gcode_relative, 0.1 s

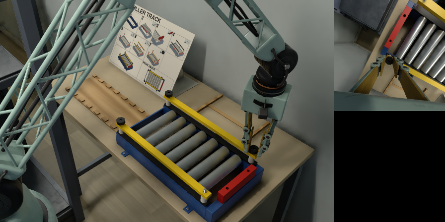R 723 -285 136, 0 0 -100, -37 93 0, 29. Camera -42 -694 990, 52 55 -65, 73 -68 0

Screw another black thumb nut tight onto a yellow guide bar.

G91 G1 X-0.6 Y0.6 Z-0.1 A0.0 B0.0 C-8.9 S42.9
